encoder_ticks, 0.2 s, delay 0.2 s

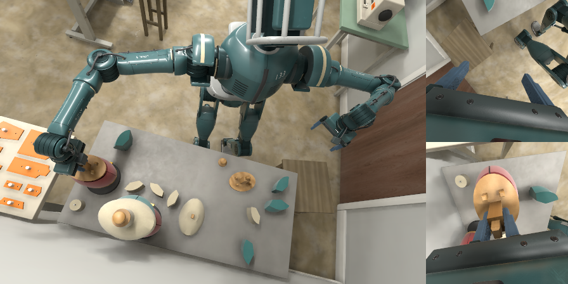R joints 101 83 -97 69 -90 93 -96, 395 -624 991, 1 1 -100, -99 14 0, 24. L joints 68 84 -47 138 104 -106 2, 280 310 1043, 0 0 -100, -80 -59 0, 106. Torso joints 397. Base. Camera 604 -281 1835, -34 15 -93, 2 99 15
3194,2990,940,2833,1029,3110,959,24,2816,2999,1514,3617,3232,847,2068,106,397,0,0,2048

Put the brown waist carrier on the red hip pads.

3181,2989,935,2829,1034,3093,956,10,2816,3000,1514,3617,3232,848,2068,106,397,0,0,2048
